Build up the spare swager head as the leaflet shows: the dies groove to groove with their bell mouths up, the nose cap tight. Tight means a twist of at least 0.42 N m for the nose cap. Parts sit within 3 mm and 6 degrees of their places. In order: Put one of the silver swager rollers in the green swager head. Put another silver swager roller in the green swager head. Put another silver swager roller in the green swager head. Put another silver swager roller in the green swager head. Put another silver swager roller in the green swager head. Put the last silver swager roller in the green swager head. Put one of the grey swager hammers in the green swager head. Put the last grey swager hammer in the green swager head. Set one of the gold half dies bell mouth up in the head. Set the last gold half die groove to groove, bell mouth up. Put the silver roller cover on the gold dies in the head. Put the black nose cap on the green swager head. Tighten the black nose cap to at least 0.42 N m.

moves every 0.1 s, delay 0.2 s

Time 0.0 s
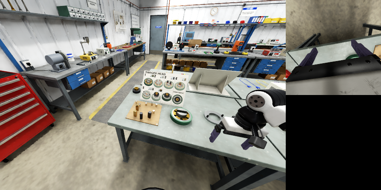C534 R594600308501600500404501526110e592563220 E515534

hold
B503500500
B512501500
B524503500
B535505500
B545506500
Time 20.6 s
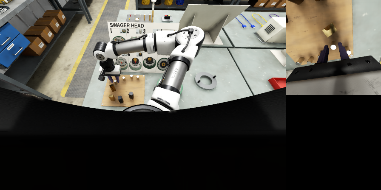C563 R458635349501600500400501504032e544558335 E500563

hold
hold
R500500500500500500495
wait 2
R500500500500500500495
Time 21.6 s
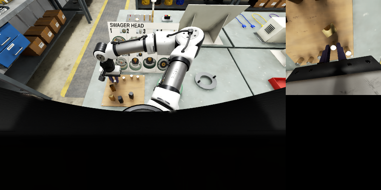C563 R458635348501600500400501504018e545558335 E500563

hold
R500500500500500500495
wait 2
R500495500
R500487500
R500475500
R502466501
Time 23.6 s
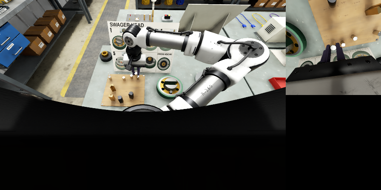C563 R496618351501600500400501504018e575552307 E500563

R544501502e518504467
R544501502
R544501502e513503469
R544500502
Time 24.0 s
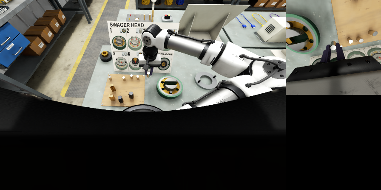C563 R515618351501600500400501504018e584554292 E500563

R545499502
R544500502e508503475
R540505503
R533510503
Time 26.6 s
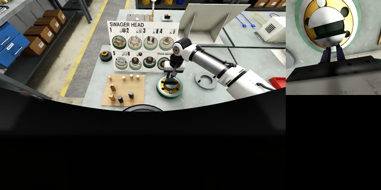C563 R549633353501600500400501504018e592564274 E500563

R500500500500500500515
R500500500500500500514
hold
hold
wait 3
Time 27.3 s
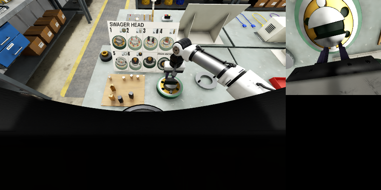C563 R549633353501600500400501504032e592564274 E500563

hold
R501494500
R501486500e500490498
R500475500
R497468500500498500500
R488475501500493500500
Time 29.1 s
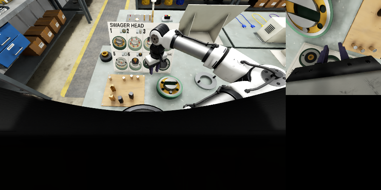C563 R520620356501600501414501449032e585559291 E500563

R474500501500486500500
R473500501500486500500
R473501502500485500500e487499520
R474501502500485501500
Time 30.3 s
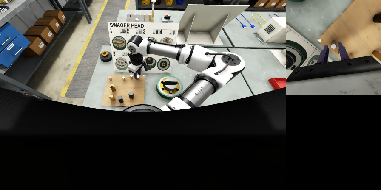C563 R495634357501600501447501415032e573566313 E500563

R500501500
hold
hold
R500500500500500500495
hold
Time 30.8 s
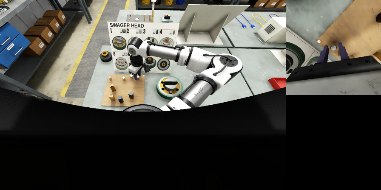C563 R495635358500600501446501416032e573567313 E500563

hold
hold
R500500500500500500495
hold
R500500500500500500495
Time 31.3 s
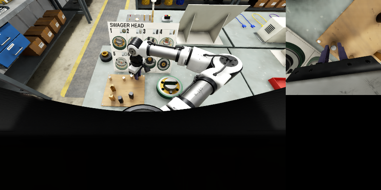C563 R495635358500600501446501416022e573567313 E500563

hold
R501500500500500500495
hold
R500500500500500500495
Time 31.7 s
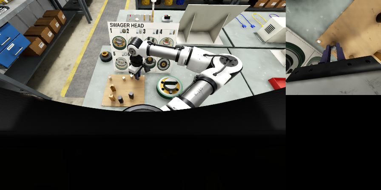C563 R495635358500600501446501416018e573567313 E500563

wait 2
R500495500
R500488500
R500477500
R501468500e500482496
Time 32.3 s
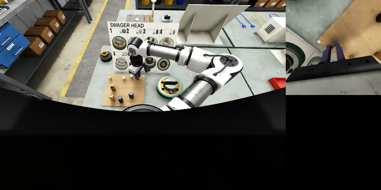C563 R495635358500600501446501416018e573567313 E500563

R510467496
R522472492
R532484489
R538496486e523499464
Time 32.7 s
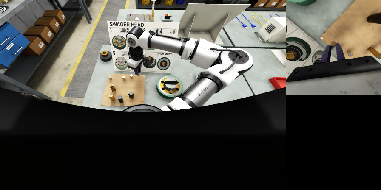C563 R497622357501600501446501416018e575560310 E500563

R540501484
R540500483
R540499483e518502458
R540498484
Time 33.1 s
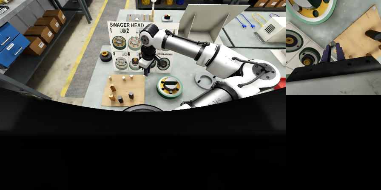C563 R510618352500600501446501416018e584560295 E500563

R540498485
R540500485e510503459
R540501485
R540501484
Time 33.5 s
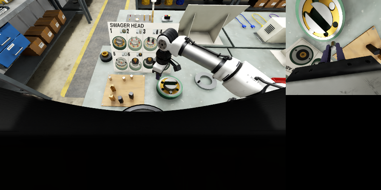C563 R529618344500600501446501416018e591562277 E500563

R539501484
R538502484e501502463
R535506486
R530511489
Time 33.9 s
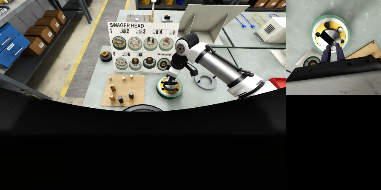C563 R547619337500600501446501416018e593565259 E500563

R518517494
R507521499
R500520501
R497515502
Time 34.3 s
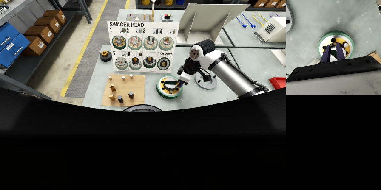C563 R559622332500600501446501416018e593567248 E500563

R497509502
hold
hold
R496502502
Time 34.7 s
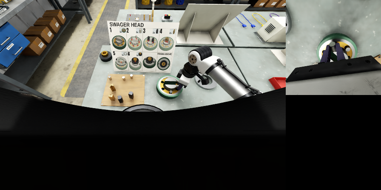C563 R560627332501600501446501416018e593569248 E500563

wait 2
R498501501
R500501499e500497497
R502501498
R504499498
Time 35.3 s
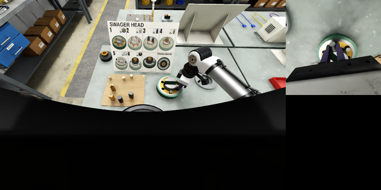C563 R560627332501600501446501416018e593569247 E500563

R503495498
R501488499
R500481499
R500477500
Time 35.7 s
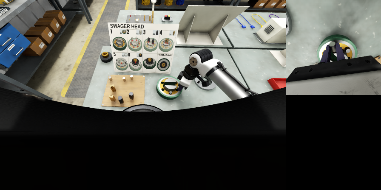C563 R562629331500600501446501416018e593571246 E500563

R500481500499499499500
R498487500
R498493501498498497500
R497496503497496495500
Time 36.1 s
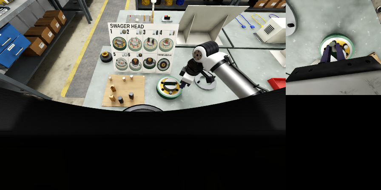C563 R561621331501600501447501415018e593567246 E500563

R496499504496494493500e499485517
R496500504496492491500
R495499505495491490500
R494498506495491490500
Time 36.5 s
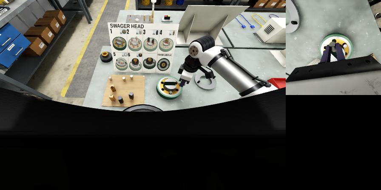C563 R560618332508600497452501412018e593561251 E500563

R494499506496491489500
R494499506496491489500
R494498507496491489500
R494499507497491489500
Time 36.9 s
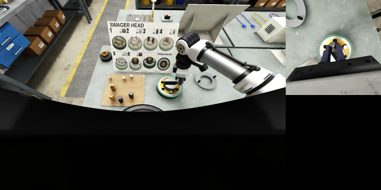C563 R558617334524597492464501407018e592555262 E500563

R494499507498491488500
R494499507498491488500
R494499508498492489500e490486526
R494499507498492489500
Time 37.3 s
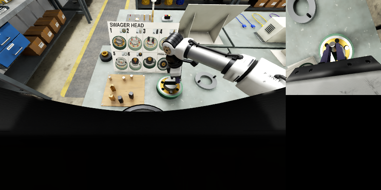C563 R555617337541591492478502403018e589549273 E500563

R494498507498491488500
R493498507499491488500
R493498507500491488500
R494498507500491488500
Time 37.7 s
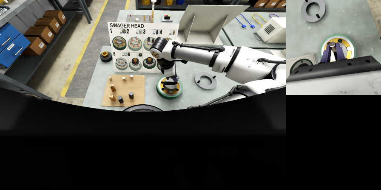C563 R553617340557582496491501400018e584545284 E500563

R494498508500491489500
R494498508500492489500
R495499506501493490500
R496500504501494492500
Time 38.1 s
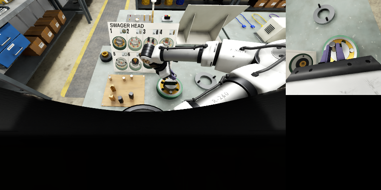C563 R550616343571571504505501400018e579542294 E500563

R498503503501495493500
R500507503501495492500
R501509502501494492500
R501509501501494492500
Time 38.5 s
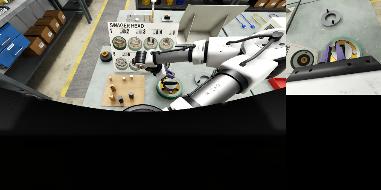C563 R549616346579561512514501401018e575541301 E500563

R500507500501496494500
R500504501501498497500
hold
hold
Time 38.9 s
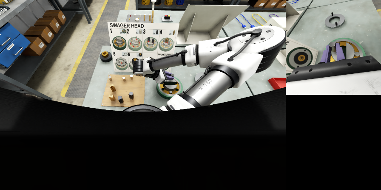C563 R549620346584551519522501402018e572543307 E500563

hold
R500500500500500499500
hold
hold
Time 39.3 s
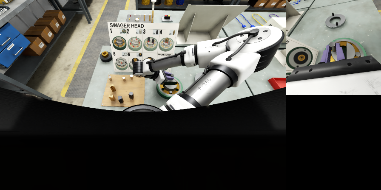C563 R549620346584550520523501403018e572543307 E500563

R500502499
R500504499
R500506500
R501506500
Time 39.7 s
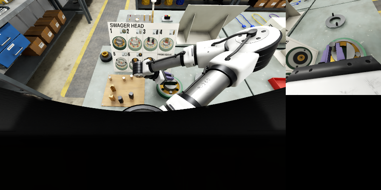C563 R549621346584550520523501403018e571544307 E500563

R501505500
R500505500
R500505499
R500504499e498499501
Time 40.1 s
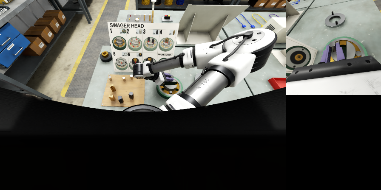C563 R549624346584550520523501403018e571545308 E500563

hold
hold
hold
hold
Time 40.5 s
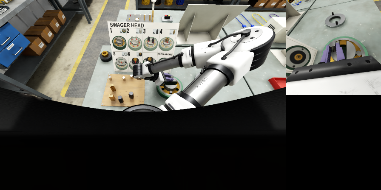C563 R549623346585548521523502403018e570545309 E500563

hold
R500503499
R500502499
hold
hold
R500502499499500501519
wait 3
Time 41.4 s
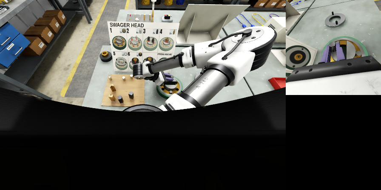C563 R549623346585549521523501403018e571544309 E500563

hold
hold
hold
hold
R500500500500500501500
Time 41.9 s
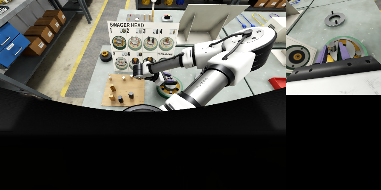C563 R549624346584550520523501403037e571544309 E500563

R500499500500499503500
R500499500499499505500
R500499500498498507500
R500499500498497509500
R500499500497497510500
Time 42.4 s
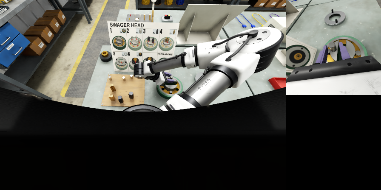C563 R549623346582553521523501403037e572544306 E500563

R500500500497497512500
R500500500496497514500
R500500500495496515500
R500499500495496515500e518509468
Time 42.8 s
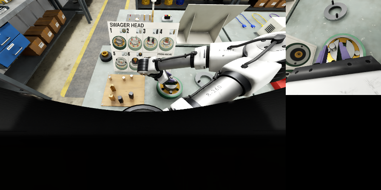C563 R549623346572566521528501404037e577541297 E500563

R499499501495496515500e520520468
R499499501495496516500
R500499500494496516500
R500497500494496516500
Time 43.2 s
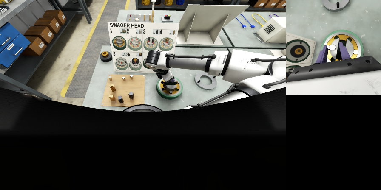C563 R549623346554582519533501406037e585545283 E500563

R499498500494495516500
R499498500494496515500
R499499500494496514500
R499500500494496513500
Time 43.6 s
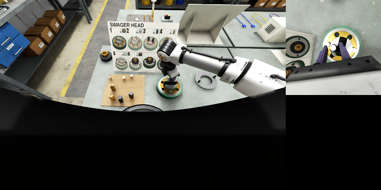C563 R548621346532594514539501408037e589550272 E500563

R499500500495497512500
R500500500495497511500
R500500500496497509500
R500500500496498507500
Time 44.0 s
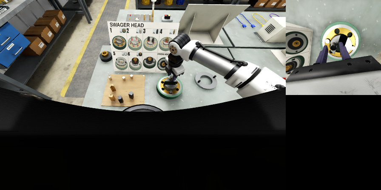C563 R548621346512599507543501410037e591556267 E500563

R500500500497499505500
R499500499498500503500e500499500
R500500499
hold
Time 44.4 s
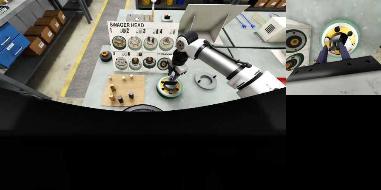C563 R548621346500600502546501411037e592560266 E500563

hold
R500500500500500500494
hold
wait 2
R500500500500500500494
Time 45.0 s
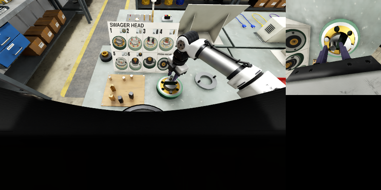C563 R548621345499600501546501411037e592559266 E500563

hold
R500500500500500500494
hold
R500500500500500500494
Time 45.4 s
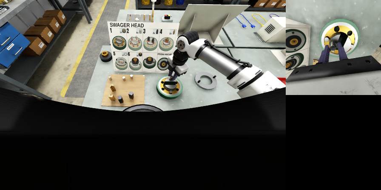C563 R548621345499600501546501411027e592559266 E500563

hold
R500500500500500500494
hold
R500500500500500500494
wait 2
R500497500
R500493500
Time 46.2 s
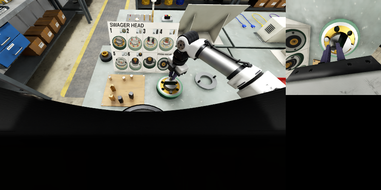C563 R548621345499600501546501411018e592559266 E500563

R503493500
R508496499
R514498499
R519500499
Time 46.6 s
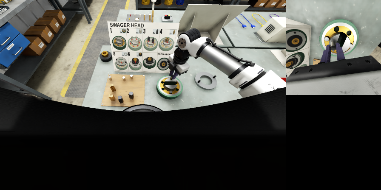C563 R549619345499600501546501411018e592559266 E500563

R520501499
R518502499e501500492
R513505500
R508509500
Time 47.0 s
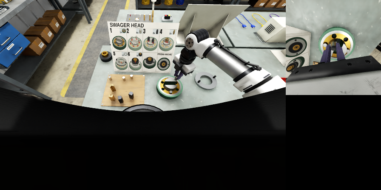C563 R556619345499600501546501411018e593560262 E500563

R503514500
R501516500
R500515500
R500511500
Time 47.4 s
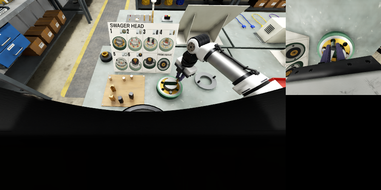C563 R559624345499600501546501411018e593562261 E500563

hold
R500501500
R500500500
hold
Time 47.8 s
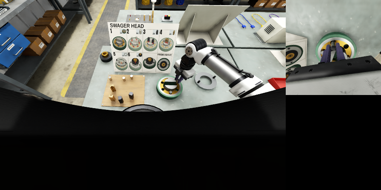C563 R559628345499600501546501411018e593565261 E500563

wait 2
R499500501
hold
R499502501
R499503501
R500505500
R501507500e500500499
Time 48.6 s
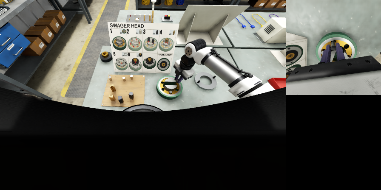C563 R559629345499600501546501411018e593565261 E500563

R500508500
R500508500
R500506500
R500504500
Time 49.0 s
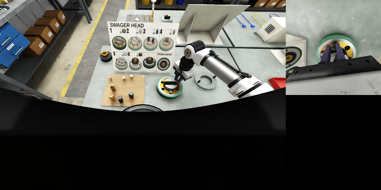C563 R559631345499600501546501411018e593565262 E500563

R500502500
hold
hold
hold
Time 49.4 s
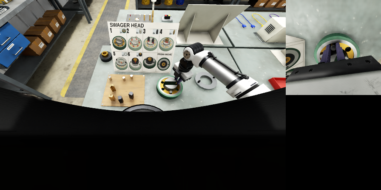C563 R559633345499600501546501411018e593567262 E500563

R500500500500500500514
hold
hold
hold
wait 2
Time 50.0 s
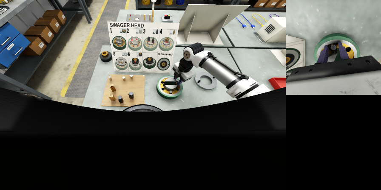C563 R559633345499600501546501411032e593567262 E500563

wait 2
R500494500
R499487499
R499480499
R499477500
R499480501e498488501
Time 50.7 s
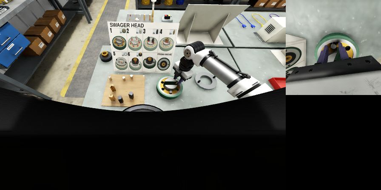C563 R559630345499600501546501411032e593565261 E500563

R497485501500501500500
R493491501500503500500
R489495502500504500500
R484498503500506500500
